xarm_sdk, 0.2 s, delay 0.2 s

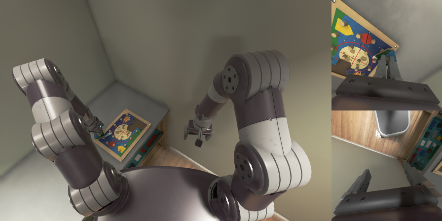R 328 -123 923, 0 0 -100, 0 100 0, 94. L 358 399 838, 7 6 -100, 6 100 6, 11. Base. Camera 13 6 1605, 56 3 -83, 6 -100 0
right.set_servo_cartesian([327.6, -122.9, 922.5, -179.9, -0.1, 180.0])
right.set_gripper_position(850)
left.set_servo_cartesian([358.2, 399.0, 838.4, 176.3, 3.9, 176.1])
left.set_gripper_position(96)
base.move(0.0, 0.0, 0.0)

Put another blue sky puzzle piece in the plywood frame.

right.set_servo_cartesian([327.6, -123.1, 922.4, -180.0, -0.1, 180.0])
left.set_servo_cartesian([409.1, 282.4, 828.2, 176.7, 2.3, 141.0])
left.set_gripper_position(0)
